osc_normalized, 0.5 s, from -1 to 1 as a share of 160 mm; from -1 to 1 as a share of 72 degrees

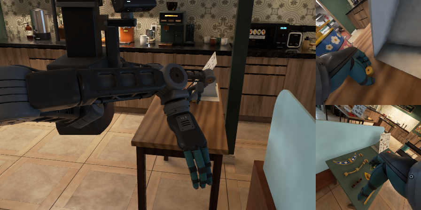R 362 -445 1053, 14 5 -99, 26 -96 -1, 96, tips 15 -12 123, 21 106 124, 4 106 125, -13 107 122. L 519 663 795, 0 0 -100, 76 -65 0, 44, tips 14 -17 124, 24 -76 125, 6 -76 125, -10 -40 66. Base. Camera 262 -990 1438, 1 93 -38, 100 -1 0

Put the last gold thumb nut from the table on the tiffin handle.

[0.000, 0.000, 0.000, 0.000, 0.000, 0.000, -1.00, 0.000, 0.000, 0.000, 0.000, 0.000, 0.000, 0.000, 0.000, 0.000, 0.000, 0.000, 0.000, 0.002, -0.007, 0.084, 0.000, 0.000, 0.000, 0.86, -0.003, 0.013, 0.005, 0.000, 0.028, 0.001, 0.000, 0.007, -0.003, 0.000, 0.000, 0.000, 0.000, 0.000, 0.000]
